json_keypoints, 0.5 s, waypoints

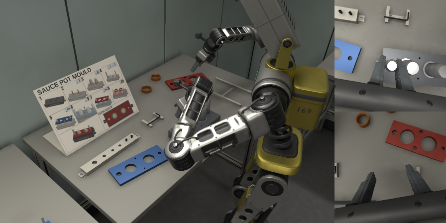R 419 -303 185, 46 -10 -88, -22 -98 0, 60. L 385 53 153, 45 -22 -86, -45 -90 -1, 20. Base. Camera 76 1055 944, 28 -75 -60, -94 -35 1
{"right": {"points": [363.5, -290.5, 290.6, 427.2, -263.6, 184.7, 410.0, -341.5, 184.7]}, "left": {"points": [330.0, 79.3, 256.9, 375.7, 35.7, 153.0, 393.3, 71.2, 153.4]}, "base": [0.0, 0.0, 0.000]}

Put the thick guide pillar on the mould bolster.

{"right": {"points": [362.6, -290.5, 291.9, 426.0, -262.4, 186.1, 409.6, -340.5, 185.7]}, "left": {"points": [323.1, 74.4, 246.9, 371.7, 37.2, 143.2, 381.3, 55.2, 143.2]}}
